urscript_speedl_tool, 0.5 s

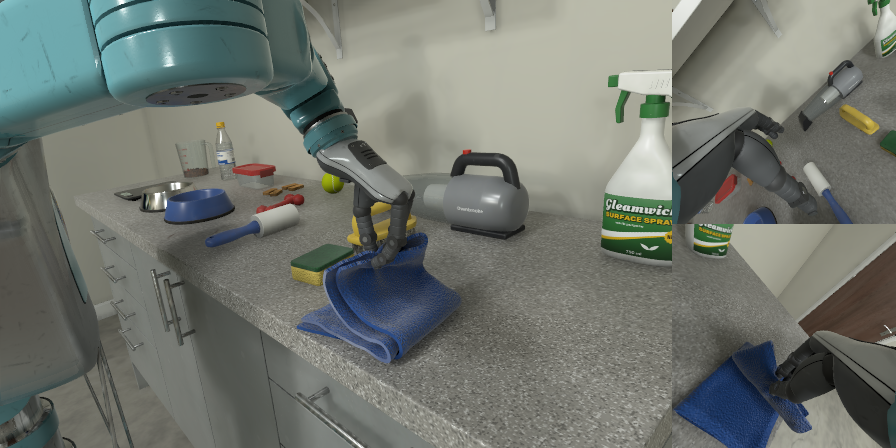R 34 195 507, -8 99 7, 75 10 -65, 0, tips 15 35 125, 21 51 126, 3 50 127. L -172 -53 845, 0 100 0, -77 0 -64, 96, tips 15 12 123, 21 -106 124, 4 -106 125. Camera 291, -3 29 96, 99 11 0

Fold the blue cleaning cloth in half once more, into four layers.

speedl(in_tool([0.000, -0.061, 0.071, -0.44, 0.01, 0.00]), a=5) # right
rq_move(255) # right
set_thumb([0.000, 0.000, 0.000]) # right
set_index([0.000, 0.000, 0.000]) # right
set_middle([0.000, 0.000, 0.000]) # right
speedl(in_tool([0.000, 0.000, 0.000, 0.00, 0.00, 0.00]), a=5) # left
rq_move(0) # left
set_thumb([0.000, 0.000, 0.000]) # left
set_index([0.000, 0.000, 0.000]) # left
set_middle([0.000, 0.000, 0.000]) # left
